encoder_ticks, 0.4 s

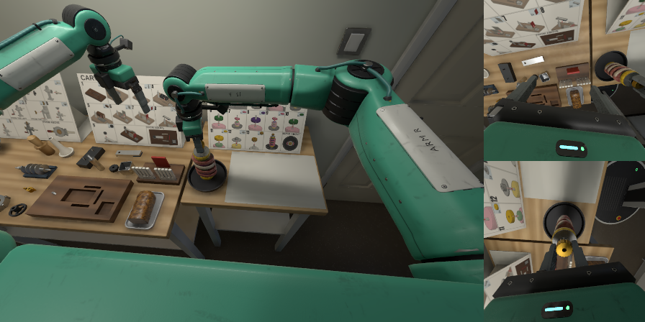R joints 95 -6 -95 79 -84 86 160, 523 180 193, 0 0 -100, -97 -26 0, 31. L joints 91 60 -77 94 91 -104 15, 600 403 283, 0 0 -100, -33 -94 0, 110. Torso joints 698. Base. Head 5 52. Camera 131 9 622, 62 5 -79, 8 -100 0
3127,1979,968,2945,1090,3022,3863,31,3083,2730,1171,3116,3088,868,2217,110,698,0,0,2048,2099,2636

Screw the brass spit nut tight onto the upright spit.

3127,1978,968,2945,1091,3023,3870,46,3083,2730,1171,3116,3088,868,2217,110,698,0,0,2048,2099,2635
